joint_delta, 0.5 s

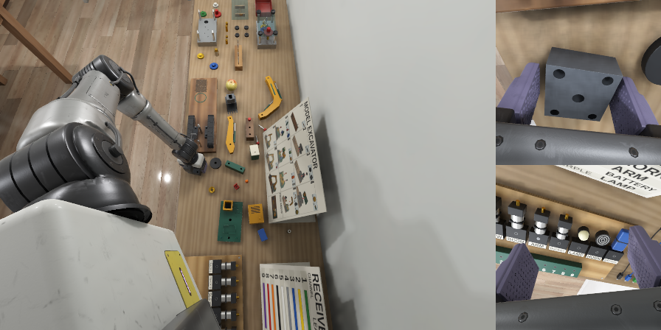R joints -57 2 0 142 0 -85 1, 60 -239 210, -2 -1 -100, 2 -100 1, 94. L joints 8 66 -81 89 34 -28 -76, 157 465 22, 0 0 -100, 74 -67 0, 73. Torso joints 615. Base. Head 61 69. Camera 187 49 938, 18 31 -93, 87 -49 0

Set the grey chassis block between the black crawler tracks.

L500502500502500500500473 E499500
